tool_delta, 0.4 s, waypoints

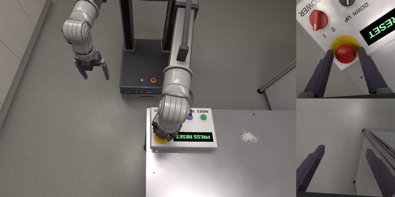R -197 609 398, 0 100 0, 100 0 -1, 80. L 72 609 154, 0 100 0, 86 0 -50, 47. Camera 1503, 3 90 44, 100 -3 0

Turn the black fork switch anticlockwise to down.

R500500500 L510501500500500500503
